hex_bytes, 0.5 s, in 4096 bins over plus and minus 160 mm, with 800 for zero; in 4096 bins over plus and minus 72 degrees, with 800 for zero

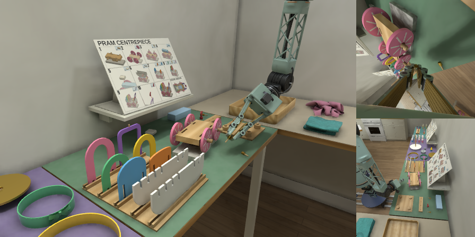R 220 377 869, -68 52 -52, 72 61 -33, 10. Base. Camera 462, 0 34 94, 100 0 0

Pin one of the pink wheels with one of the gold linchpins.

6FC67D8CF5BC86A59FFFD800800800
